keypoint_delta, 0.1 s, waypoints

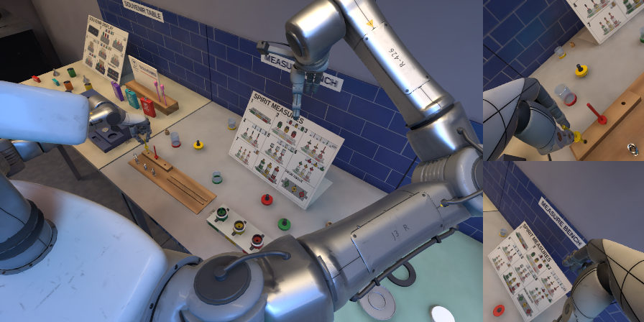R 143 392 590, 0 100 0, 35 0 93, 104, tips 9 -10 133, 25 112 135, 7 113 135, -11 113 131. L -402 796 893, 0 100 0, -77 0 -64, 0, tips 17 -41 134, 18 -60 135, 7 -47 79, -11 -43 70. Base. Camera 892, 0 72 70, 100 -1 0

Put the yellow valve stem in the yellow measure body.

R500500500500500500500500500t500500500 L501486500496500496503500501t500496499i500503499m500500497r500499497 B501500500
